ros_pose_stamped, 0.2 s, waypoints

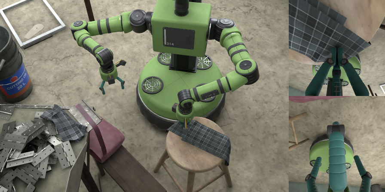R 357 -300 532, 0 1 -100, 0 -100 -1, 102. L 473 93 461, 1 0 -100, 63 -78 0, 6. Camera 1305 186 1872, -56 -19 -81, -23 97 -7
right_pose: {position: {x: 0.3573, y: -0.3002, z: 0.5320}, orientation: {x: -1.000, y: 0.002, z: -0.002, w: 0.003}}
right_gripper: {position: 0.1018}
left_pose: {position: {x: 0.4728, y: 0.0926, z: 0.4615}, orientation: {x: -0.942, y: -0.335, z: -0.004, w: 0.000}}
left_gripper: {position: 0.0055}

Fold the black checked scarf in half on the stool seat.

right_pose: {position: {x: 0.3578, y: -0.3002, z: 0.5317}, orientation: {x: -1.000, y: 0.002, z: -0.001, w: 0.003}}
left_pose: {position: {x: 0.4728, y: 0.0926, z: 0.4575}, orientation: {x: -0.942, y: -0.335, z: 0.000, w: 0.002}}
left_gripper: {position: 0.0006}
